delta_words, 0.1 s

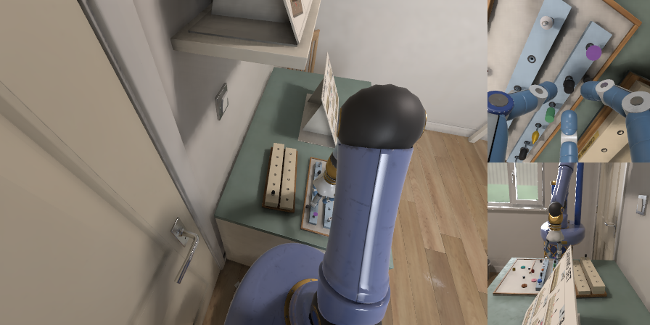R 284 703 352, 0 100 0, -96 0 28, 28, tips 0 -22 147, 19 11 147, -19 11 146. Base. Camera 782, 0 80 60, 100 0 0

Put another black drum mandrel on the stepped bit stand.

R down 3 open 1t500500500i500500500m500500500 B500500500
